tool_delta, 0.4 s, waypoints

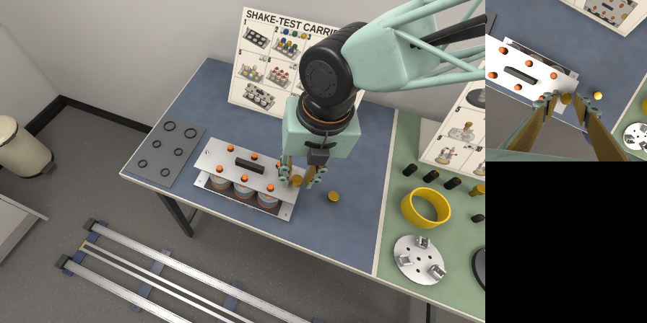R 136 567 292, 1 100 1, 100 -1 -6, 44. Base. Camera 680, 0 86 52, 100 0 0

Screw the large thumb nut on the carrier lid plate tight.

R500500500500500443500 B500500500
